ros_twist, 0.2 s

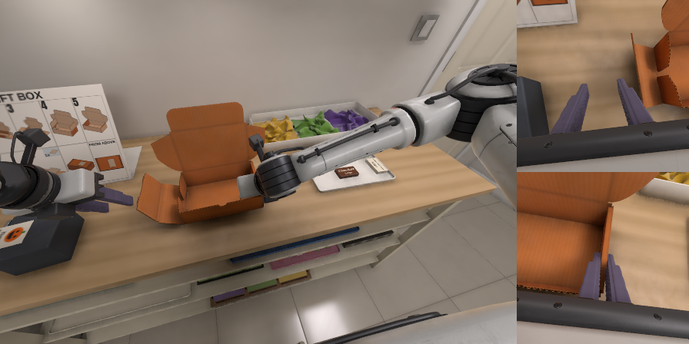R 508 -96 893, 60 0 -80, 4 -100 2, 9. L 493 271 937, 44 -11 -89, 3 -99 14, 50. Base. Camera 149 -17 1327, 69 -15 -71, -22 -98 0

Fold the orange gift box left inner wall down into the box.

right_twist: {linear: {x: 0.000, y: 0.000, z: 0.000}, angular: {x: 0.00, y: 0.00, z: 0.00}}
right_gripper: {position: 0.000}
left_twist: {linear: {x: -0.003, y: 0.001, z: -0.004}, angular: {x: 0.00, y: 0.00, z: 0.00}}
left_gripper: {position: 0.050}
cmd_vel: {linear: {x: 0.000, y: 0.000}, angular: {z: 0.00}}
